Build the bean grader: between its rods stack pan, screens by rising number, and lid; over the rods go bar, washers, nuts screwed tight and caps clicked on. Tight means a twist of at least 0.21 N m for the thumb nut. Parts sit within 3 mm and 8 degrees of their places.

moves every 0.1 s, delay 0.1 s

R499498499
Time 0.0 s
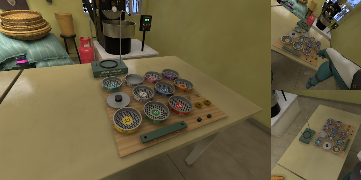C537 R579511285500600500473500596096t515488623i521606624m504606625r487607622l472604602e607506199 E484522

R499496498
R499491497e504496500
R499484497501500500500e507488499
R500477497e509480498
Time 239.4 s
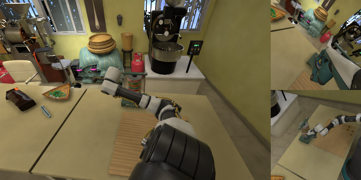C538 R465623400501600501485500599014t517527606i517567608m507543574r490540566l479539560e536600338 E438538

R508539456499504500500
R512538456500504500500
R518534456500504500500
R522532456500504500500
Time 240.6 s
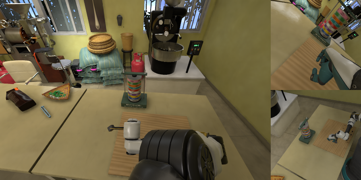C538 R494662348500600500504500600014t517527606i517567608m507543574r490540566l479539560e570610302 E438538

R525518471500503499500
R517513480500503500500
R508506489
hold
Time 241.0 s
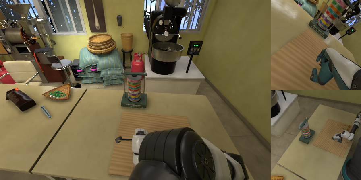C538 R504669338500600500509500600014t517527606i517567608m507543574r490540566l479539560e576610285 E438538

hold
hold
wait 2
R497499500
hold
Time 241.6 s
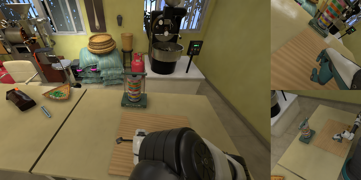C538 R504669338500600500509500600014t517527606i517567608m507543574r490540566l479539560e577610283 E438538

R497500500
hold
hold
hold
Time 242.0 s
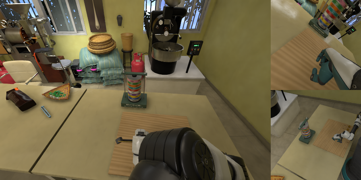C538 R504670338500600500509500600014t517527606i517567608m507543574r490540566l479539560e576611283 E438538

B498500500
B493499500
B484497500
B475495500
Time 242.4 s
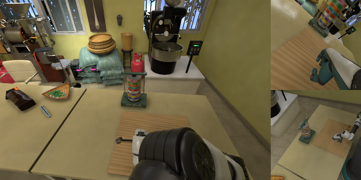C538 R505670338501600500509500600014t517527606i517567608m507543574r490540566l479539560e577611283 E438538

B467493500
B459491499
B453490499
B448490499
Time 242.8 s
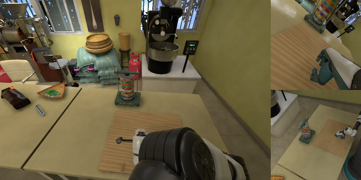C538 R505670338500600500509500600014t517527606i517567608m507543574r490540566l479539560e575610284 E438538

B445489499
B442488499
B442488500
B442488500
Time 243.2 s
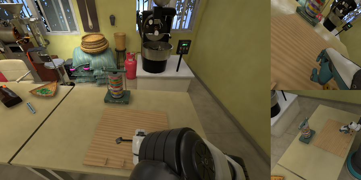C538 R504669338500600500509500600014t517527606i517567608m507543574r490540566l479539560e573611284 E438538

B444489499
R498499500 B447490499
B452490499
B457491500
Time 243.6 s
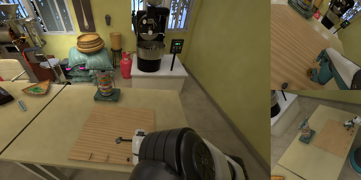C538 R503669338500600500509500600014t517527606i517567608m507543574r490540566l479539560e572611284 E438538

B464493500
B472494500
B481496499
B489498500
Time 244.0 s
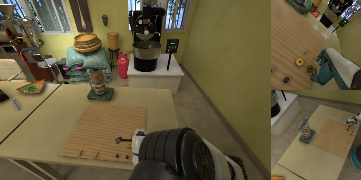C538 R503669338500600500509500600014t517527606i517567608m507543574r490540566l479539560e573611284 E438538

hold
hold
hold
hold
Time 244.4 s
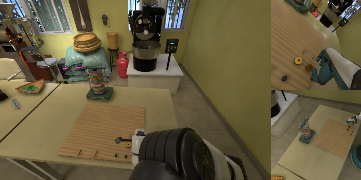C538 R503669338500600500509500600014t517527606i517567608m507543574r490540566l479539560e575612283 E438538

hold
hold
hold
hold
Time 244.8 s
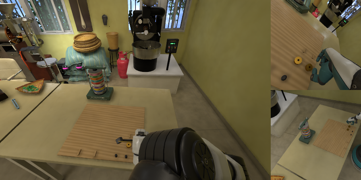C538 R504669338500600500509500600014t517527606i517567608m507543574r490540566l479539560e576611283 E438538

hold
Rt501498503i500503505m499500503
Rt501489512i500514514m499503519
Rt501475518i502528517m498522541
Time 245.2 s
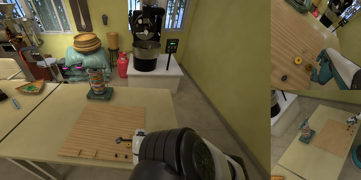C538 R504669338500600500509500600016t517525608i517569611m506543576r490540566l479539560e576611283 E438538

Rt500469514i504532510m500547546
Rt499472505i505520503m501559531
Rt497484499i505507500m502542511
Ri503504499m501522500
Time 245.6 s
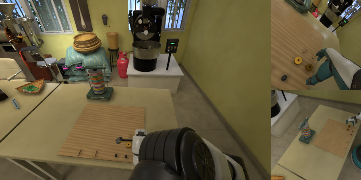C538 R504669338500600500509500600091t517492624i521602625m506593626r490540566l479539560e576611283 E438538

hold
Rt499504501i501497501m500496500
R498505500t500511501i501484501m500488500
R498511501t500513501m500488500
